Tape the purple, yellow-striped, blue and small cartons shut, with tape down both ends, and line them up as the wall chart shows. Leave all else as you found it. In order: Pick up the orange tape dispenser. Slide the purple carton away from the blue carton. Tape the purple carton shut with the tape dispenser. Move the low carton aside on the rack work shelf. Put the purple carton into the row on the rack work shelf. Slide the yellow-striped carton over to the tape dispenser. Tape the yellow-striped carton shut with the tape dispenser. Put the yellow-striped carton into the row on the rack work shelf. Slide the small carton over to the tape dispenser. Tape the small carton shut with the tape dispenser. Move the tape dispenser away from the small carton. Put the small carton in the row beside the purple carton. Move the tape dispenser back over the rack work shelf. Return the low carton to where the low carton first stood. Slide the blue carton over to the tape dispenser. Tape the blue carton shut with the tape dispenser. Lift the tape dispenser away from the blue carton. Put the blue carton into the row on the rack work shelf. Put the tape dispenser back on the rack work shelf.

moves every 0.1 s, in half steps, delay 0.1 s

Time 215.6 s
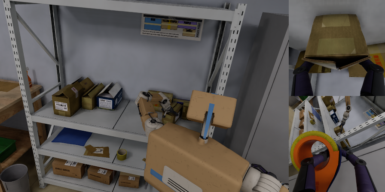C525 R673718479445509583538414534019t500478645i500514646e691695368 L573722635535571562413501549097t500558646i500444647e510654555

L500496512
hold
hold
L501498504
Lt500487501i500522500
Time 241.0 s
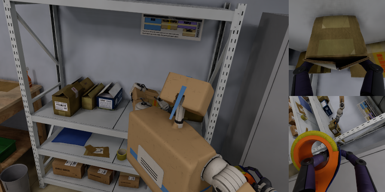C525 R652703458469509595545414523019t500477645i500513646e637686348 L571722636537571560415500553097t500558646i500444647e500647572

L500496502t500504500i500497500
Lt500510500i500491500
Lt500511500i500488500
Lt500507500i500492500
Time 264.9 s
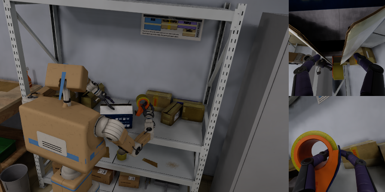C525 R524700625498470595593534513019t500477646i500513646e497718509 L453704618572569509487500599090t500554646i500447647e351661597

R473516494 L500532498
R467502493 L496518497
R468498496
R474494498499500504500 Lt500499501
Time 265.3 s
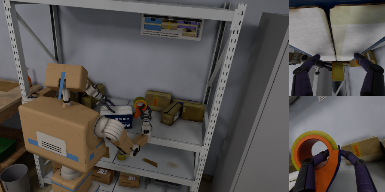C525 R519705624498470595593535513019t500477646i500513646e494721508 L454710618573568509487500599091t500554646i500447646e351665597

R484490500501500510500
R492484499502500514500 Li500501501
R492472499502500514500
R492462501502500512500
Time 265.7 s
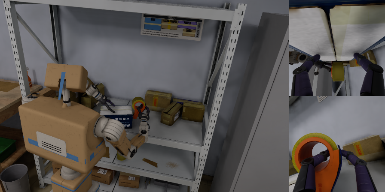C525 R516704624500469595591539512020t500478646i500515646e490722507 L454710618573568510486500599091t500554646i500446646e351665597

R492458499503500506500
R494456499502500500500
R494458497
R492456499502498498500
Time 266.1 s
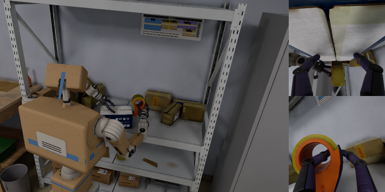C525 R515697624502469595591540512020t500479645i500516647e487722508 L454710618573568510486500599091t500554646i500446646e351665597

R486456498503498490500 Li500502502
R476452495504500482500
R461452493506500475500
R447452493507500465500 Li500503501
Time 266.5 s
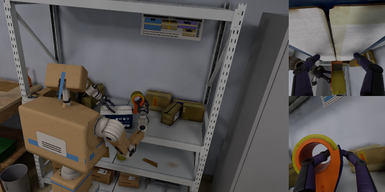C525 R513689624498467594594531513020t500479645i500516647e488722509 L454710618573568510487500599091t500554646i500446647e350665597

R439460490508498459500
R429472490506498456500 Lt500499500
R425484490506498458500
R424490492505498462500t500524490i500458472
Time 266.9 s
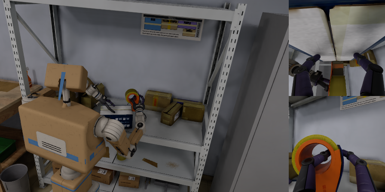C525 R500680622488464593599499513021t500479645i500517647e489722508 L454710618573568510487500599091t500554646i500447647e350665597

R430496492504498468500 Lt500499500
R430502492504498472500
R435504491503498480500
R443504490501498490500 L494512497501500504500i500503501
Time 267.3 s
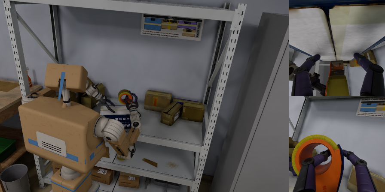C525 R485679620478465591595472513021t500479645i500517647e488723506 L454710618573568509487501599091t500554646i500447647e351665597

R466502495498500498500 L482498496
R488500498 L451488491
L397482484
L354484478i500500499e360500493
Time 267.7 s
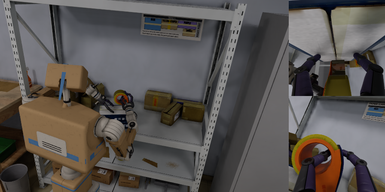C525 R478679619475466591593465512021t500479645i500517647e485725505 L449709618572569509487500599088t500553646i500448647e347664597

L336496477i500498499e346502477
L362504479t500501500e373504468
R500502498 L425504488
L480498495
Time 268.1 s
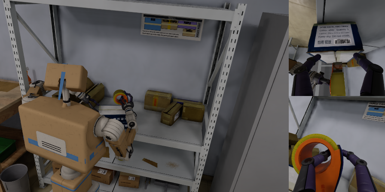C525 R477679619475466591593466513021t500479645i500516647e485725505 L419709614572569511486499599089t500553646i500448647e317665593

hold
hold
hold
R492502497500498498500 L493534493500498502500
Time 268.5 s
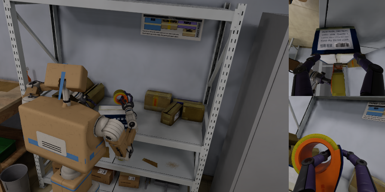C525 R477679619475466591593466513021t500479645i500516647e485725505 L417709613572569510487500599090t500554646i500447646e315665592

R484502496501496494500 L493566489499498504500
R476504495502496488500 L511558491500498502500
R473504494500498482500 L533532498
R471504494500500488500 L542512502500500498500
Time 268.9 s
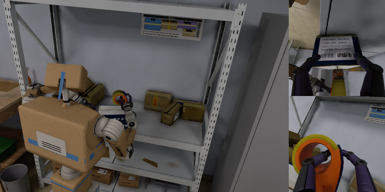C525 R474679619472466590591460514021t500479645i500517647e486724505 L417719612571570510486500599090t500554646i500447646e315670592

R469502494 L544502504501500496500
R465498493t500523490i500457471 L544498504501498490500
R465498493 L546498504502498484500
R467498491 L544496504504500482500t500499500
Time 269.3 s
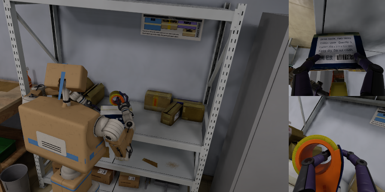C525 R468680618469468590588454513021t500479645i500517647e483725504 L425721614573568510485501599091t500554646i500447646e322673594

R467498491 L546496504505500480500
R467498491 L544496502503500480500
R469498492 L542498502503500480500i500501501
R469498492 L544498502503500478500
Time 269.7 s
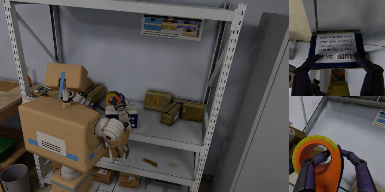C525 R461680617469468590588454513021t500479645i500517647e479726503 L435721615581557512485500599091t500554646i500446646e325679593

R467500493 L544498502503500476500
R467498493 L544498504506500475500
R467498491 L540498503505498476500
R465496491 L526498502502498484500i500501500
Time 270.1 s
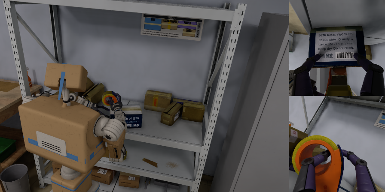C525 R453680616469468590588454513021t500479645i500517647e472727502 L445721617590541513486500599090t500553646i500447647e329688591

R467496491e490500497
R467494491e498500498
R473494492e496500499
R485494494
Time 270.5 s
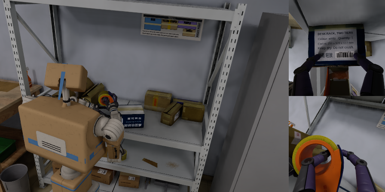C525 R447680615469468590588454513021t500479645i500517647e471727501 L447721617592537514485500599090t500553646i500447647e330690590

hold
hold
hold
Re522498505
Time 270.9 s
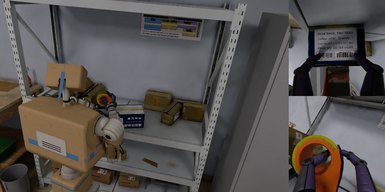C525 R445680614469468590588454514021t500479645i500516647e471727501 L447721617592536514485500599090t500553646i500447647e330690590

R498496498e535496507 Li500501499
R492494497497502504500e517498506 L503498496500502502500
R484492496494508501500e483500504 L500498498500504500500
R488492496493510489500 L500498498500504500500
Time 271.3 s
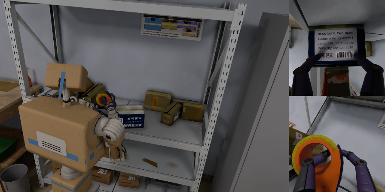C525 R444680614471470591588454513021t500478645i500516647e475727502 L447721617592537513486500599089t500554646i500448646e330689590

R503492496494508469500
R512494498496504467500 L482492496i500500501
R510496497 L453486491e454486496
Rt500528489i500462474 L417472487e421472489
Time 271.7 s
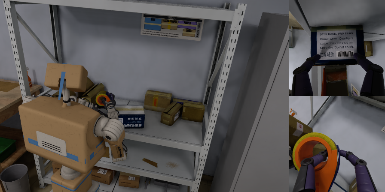C525 R444680614470478593579439511020t500476646i500512645e477726503 L444720617592537512487500599089t500553646i500448646e328689590

L391456483
R495496495501502494500 L375440481500502502500
R484500496502502484500e494500503 L368428480499502506500i500499500
R469508494504500470500e493500505 L373418481499502510500
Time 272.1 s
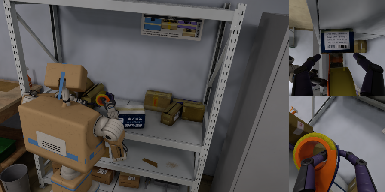C525 R443680614470479593576436510020t500475646i500512645e478726503 L420710614592538512487500599089t500553646i500448647e308681586

R453518491507500452500e499498506 L386420480498502514500
R443530490508500439500e505496509 L411426486498502514500
R437540489510500429500t500529488i500463476 L435428489498502514500
R439552490508500424500 L461440493498502514500
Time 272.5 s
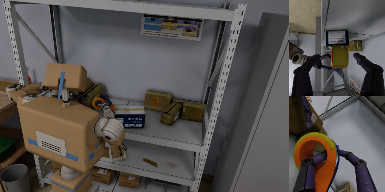C525 R431686613464487592547412506020t500475647i500512644e477726504 L398695610588546512487500599090t500553646i500447647e289667575

R445562490509500422500 L478456495498502512500
R455570490509498420500 L490474497499502508500
R463576491509498420500 L498488498
R481564493508500439500i500465477 L502494498500500502500
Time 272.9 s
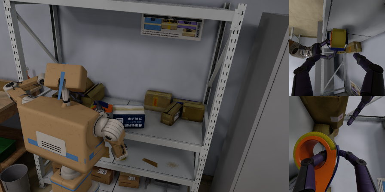C525 R420701611460503592490400499020t500475647i500511644e479725505 L393687610585552511487500599090t500553646i500447647e288662574

R499536496505500466500
R508516499501498490500
R512510500499496506500t500531487i500465478
R512514500496498514500
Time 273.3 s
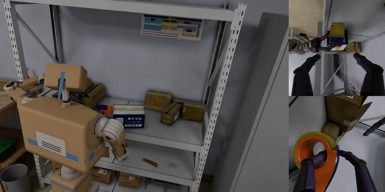C525 R419709611461509592470405496020t500475647i500511644e480725506 L393687610584552511487500599090t500553646i500447647e288662574

R512520498496498514500
R510524497499498510500
R512524498t500529487i500463476
R512522498499500504500
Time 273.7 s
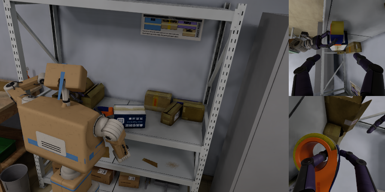C525 R421714611459507591477403497020t500476646i500512645e482726503 L393687610584552511487500599090t500553646i500447647e288662574

R512522498499500504500
R512514498499500510500
R516504500497500520500
R508496499497500524500
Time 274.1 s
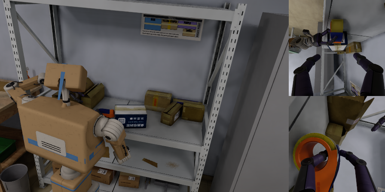C525 R423718611458506591482402498020t500476646i500513645e483726502 L393687610584552511487500599090t500553646i500447647e288662574

R493494495497502522500
R475490493500502514500
R467482491502504502500
R474450486500504500500
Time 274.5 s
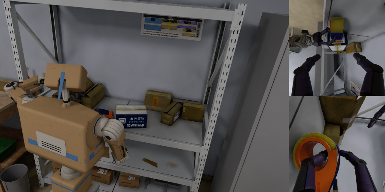C525 R421717611459502591493400499020t500476646i500512645e480727500 L393687610584552511487500599090t500553646i500447647e288662574

R487398478499502506500i500464477
R509374465500500516500e508492515
R531370450499500524500
R553392441498500526500
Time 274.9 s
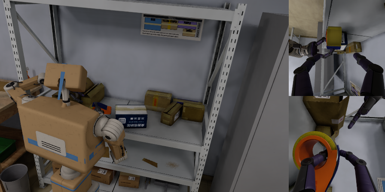C525 R420697606460501592500400501020t500476646i500512645e478727502 L393687610585552511487500599090t500553646i500447647e288662574

R569402437498500526500
R555434453500500518500
R527468478501500508500
Ri500465478
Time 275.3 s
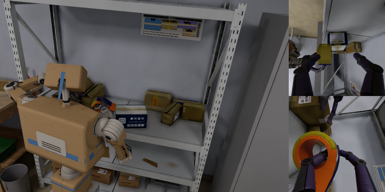C525 R431680595461496592516401503020t500476646i500512645e486726500 L394687610584552511487500599090t500553646i500447647e288662574

hold
hold
hold
hold
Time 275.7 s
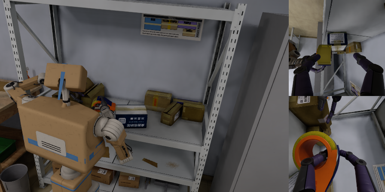C525 R431680595461496592516401503020t500476646i500512645e487726500 L393687610584552511487500599090t500553646i500447647e288662574

R505498495 L503496494
R505498495 L505496495
hold
hold
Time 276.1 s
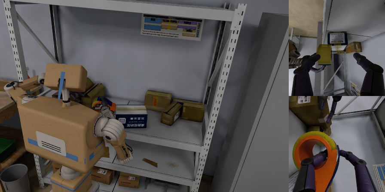C525 R432680595461496592516401503020t500476646i500512645e487726500 L394687610584552511487500599090t500553646i500447647e289662574

hold
R501458496t500530486i500465479
R501426496
R503442496
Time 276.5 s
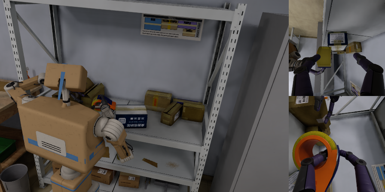C525 R432675595461496592516401502020t500476646i500512645e488725502 L394687610584552511487500599090t500553646i500447647e289662574

R503476496
L501496496
hold
hold
